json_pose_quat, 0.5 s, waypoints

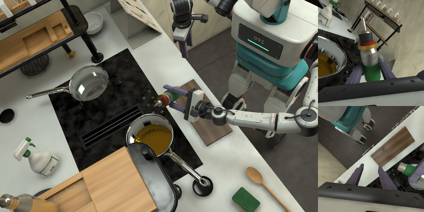R 340 -226 257, 0 0 -100, 92 40 0, 56. L 545 -173 205, 17 -97 -17, -61 -24 76, 55. Base. Camera 885 374 1281, -23 -43 -87, -68 71 -17
{"right": {"position": [0.340, -0.226, 0.257], "rotation": [0.002, -0.550, -0.835, 0.002], "gripper": 0.056}, "left": {"position": [0.545, -0.173, 0.205], "rotation": [0.584, 0.740, -0.196, 0.271], "gripper": 0.055}, "base": [0.000, 0.000, 0.000]}

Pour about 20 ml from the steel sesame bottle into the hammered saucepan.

{"right": {"position": [0.339, -0.226, 0.257]}, "left": {"position": [0.571, -0.243, 0.219], "rotation": [0.619, 0.762, -0.071, 0.175], "gripper": 0.045}}
